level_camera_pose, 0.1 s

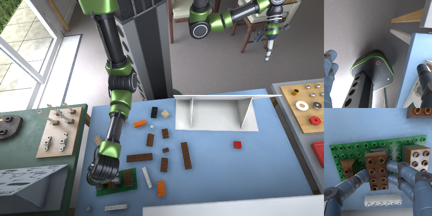R -310 807 114, 4 100 0, 99 -4 16, 25, tips 0 -22 144, 12 20 146, -12 21 146. L 463 686 737, 0 100 0, 4 0 -100, 126, tips 0 75 145, 12 -74 147, -12 -74 147. Base. Camera 863, -9 86 51, 99 10 0
R423702279504600500599496516025t500500500i500500500m500500500 L616672434500600500504500400126t500500500i500500500m500500500 B500500500

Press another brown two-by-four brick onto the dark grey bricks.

R423702279504600500599496515010t500526489i500478491m500478491
